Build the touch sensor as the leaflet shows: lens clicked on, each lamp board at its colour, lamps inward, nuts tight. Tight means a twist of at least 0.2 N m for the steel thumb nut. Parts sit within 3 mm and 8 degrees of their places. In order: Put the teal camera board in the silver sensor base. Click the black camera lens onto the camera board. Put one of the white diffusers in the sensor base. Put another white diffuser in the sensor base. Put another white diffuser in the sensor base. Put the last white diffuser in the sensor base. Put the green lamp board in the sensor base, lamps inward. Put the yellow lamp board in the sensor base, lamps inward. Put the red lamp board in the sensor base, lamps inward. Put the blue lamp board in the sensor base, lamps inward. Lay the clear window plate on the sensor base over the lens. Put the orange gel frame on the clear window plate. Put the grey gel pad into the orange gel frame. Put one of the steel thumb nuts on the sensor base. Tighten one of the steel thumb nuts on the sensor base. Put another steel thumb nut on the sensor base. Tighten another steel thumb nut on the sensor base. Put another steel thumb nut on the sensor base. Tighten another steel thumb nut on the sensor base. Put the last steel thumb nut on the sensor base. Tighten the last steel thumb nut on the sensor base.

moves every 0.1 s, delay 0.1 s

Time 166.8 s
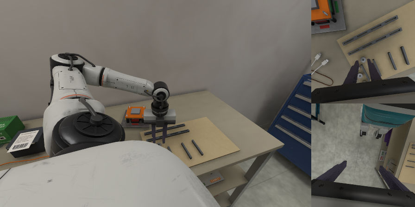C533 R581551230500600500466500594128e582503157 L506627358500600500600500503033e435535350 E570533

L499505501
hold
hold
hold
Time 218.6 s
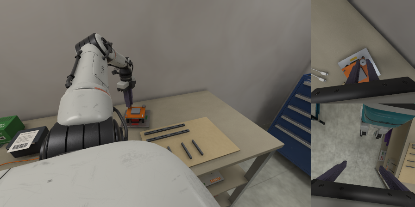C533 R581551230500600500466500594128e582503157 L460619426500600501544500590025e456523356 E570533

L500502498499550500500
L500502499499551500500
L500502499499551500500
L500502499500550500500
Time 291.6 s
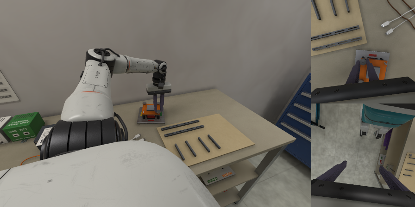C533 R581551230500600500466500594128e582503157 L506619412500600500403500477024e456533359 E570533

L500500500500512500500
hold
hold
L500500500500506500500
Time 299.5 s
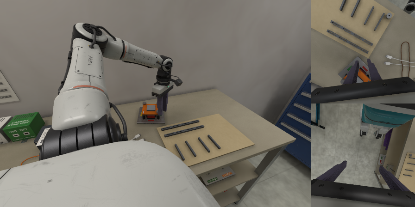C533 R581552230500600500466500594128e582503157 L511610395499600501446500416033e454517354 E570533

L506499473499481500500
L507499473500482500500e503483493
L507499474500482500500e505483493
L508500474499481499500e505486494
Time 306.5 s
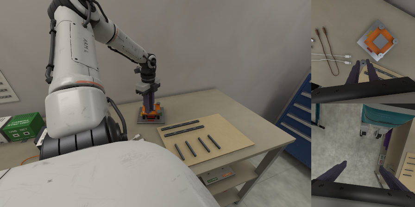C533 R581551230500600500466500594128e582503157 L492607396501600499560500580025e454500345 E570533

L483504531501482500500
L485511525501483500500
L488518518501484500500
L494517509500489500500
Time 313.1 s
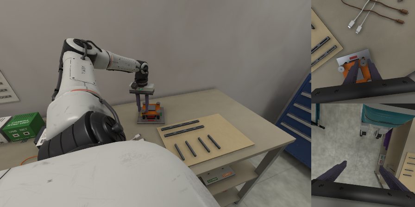C533 R581551230500600500466500594128e582503157 L483620412500600500401500515033e444526353 E570533

L501501500500456500500
L501501500500447500500
L501500500500446500500
L500499500500446500500e501499500
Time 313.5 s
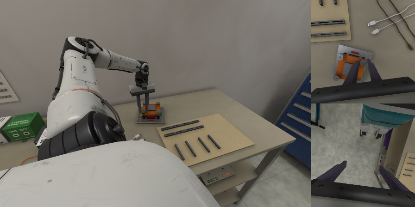C533 R581552230500600500466500594128e582503157 L484620412499600500412500452033e445525353 E570533

L500500500500445500500
L501500501500445500500
L501499502500446500500
L500499502500446500500
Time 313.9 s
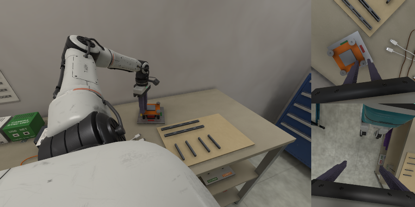C533 R581551230500600500466500594128e582503157 L484619412499600500477499403033e446524353 E570533

L500500501501446500500
L499501500501446500500
L500500500500446499500
L500500500500446500500
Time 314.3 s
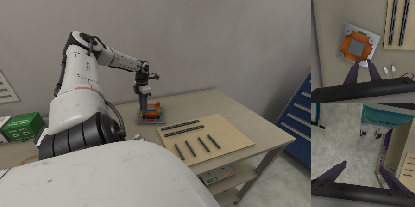C533 R581551230500600500466500594128e582503157 L484619412500600500557500418033e448522353 E570533

L499500501500445500500
L499500501500445500500
L499500501500446500500
L499501500500446500500
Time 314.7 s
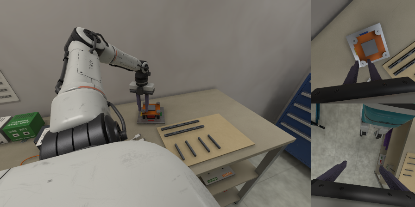C533 R581551230500600500466500594128e582503157 L483619413500600500599500488033e450520354 E570533

L499500500500446500500e505494500
L499500499500446500500
L499501499500446500500
L499501500500446500500
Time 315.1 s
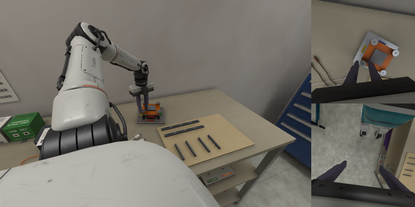C533 R581551230500600500466500594128e582503157 L483620412501600500576500565033e453517353 E570533

L500500500500446500500
L500500499500446500500
L500499499500446500500
L501500499499446500500
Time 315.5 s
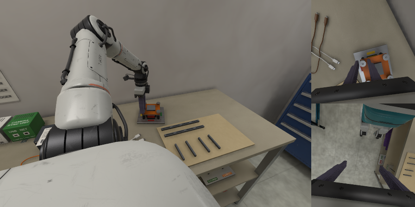C533 R581551230500600500466500594128e582503157 L483620412500600501502499600033e458513353 E570533

L500500499500449500467e511495501
L500500500500469500500
L500500499
hold
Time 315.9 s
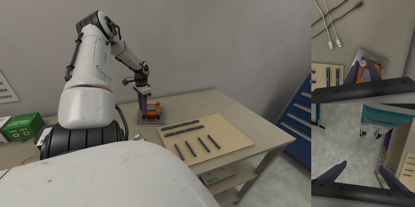C533 R581551230500600500466500594128e582503157 L483620412500600500446500584033e462510353 E570533

hold
hold
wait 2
L499500501500523500500
L499500501500546500500
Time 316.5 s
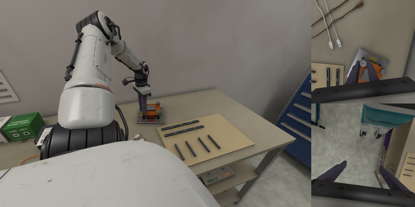C533 R581551230500600500466500594128e582503157 L483620412500600500447500585025e462510353 E570533

L499499501500554500500
L499499501500554500500
L499499501501554500500
L499499502501554500500
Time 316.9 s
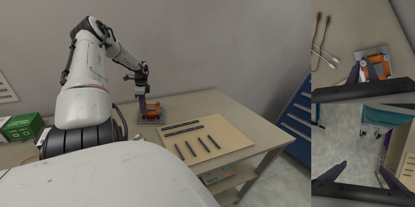C533 R581551230500600500466500594128e582503157 L483620412500600500520500598025e457514353 E570533

L500499502500554500500
L500499502500554500500
L500499501501554500500
L501499501501555500500
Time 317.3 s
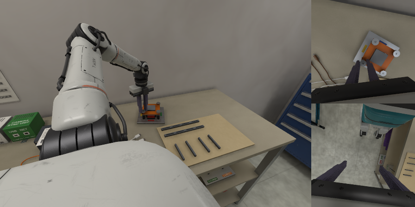C533 R581551230500600500466500594128e582503157 L483620412500600499586500551025e453518354 E570533

L501499501500555500500
L501499501500554499500
L501499501500554499500
L501499501500554500500
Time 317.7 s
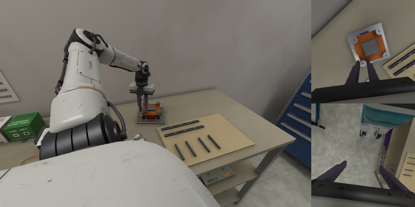C533 R581551230500600500466500594128e582503157 L483620412500600499595500470025e450521354 E570533

L501498501500554500500
L501498500500554499500
L501498500500554499500
L501498500500555499500
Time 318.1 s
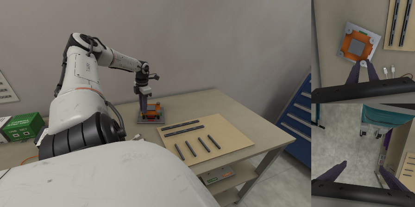C533 R581551230500600500466500594128e582503157 L483620412499600499542500409025e448523353 E570533

L501499500500555499500
L501499500500554499500
L500499500500554500500
L500499499500554500500
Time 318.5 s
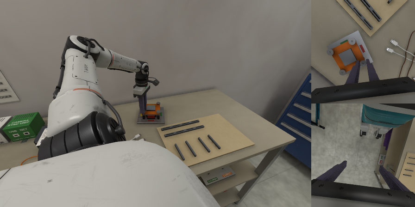C533 R581551230500600500466500594128e582503157 L483620412500600500460500408025e446524353 E570533

L500499500500554500500
L500499500500554500500
L500499500500555500500
L500499500500551500515
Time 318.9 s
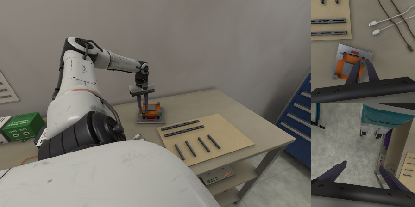C533 R581551230500600500466500594128e582503157 L483620412500600500405500468025e445525353 E570533

L500499500500531500508
L500499500500511500500
hold
L500498500500496500500
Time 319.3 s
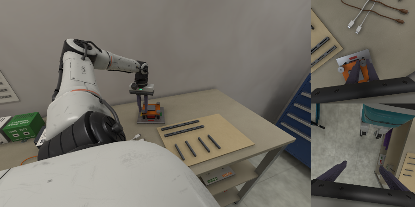C533 R581551230500600500466500594128e582503157 L483620412500600500401500517025e444526353 E570533

L500499500500476500500
L500500499500455500500
L501500499500447500500
L501500500500446500500
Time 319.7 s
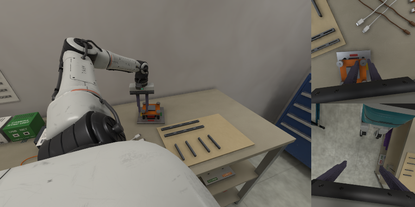C533 R581551230500600500466500594128e582503157 L483620412500600500402500481033e445525353 E570533

L500500501500446500500e501501501
L500500501500446500500
L501500501500445500500
L500500501500445500500
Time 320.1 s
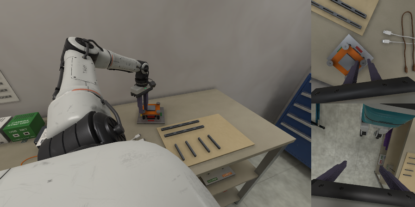C533 R581552230500600500466500594128e582503157 L484620412499600500447500415033e446525353 E570533

L500500500500446499500
L500500500500446500500
L500500500500446500500
L500500501501446500500
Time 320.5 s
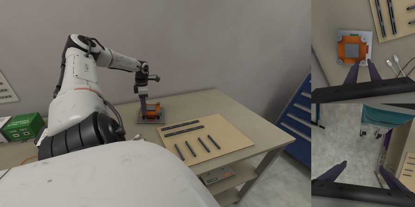C533 R581552230500600500466500594128e582503157 L483620412500600499529499404033e447523353 E570533

L500500501500446500500
L500500500500446500500
L499500501500446500500
L499500501500445500500
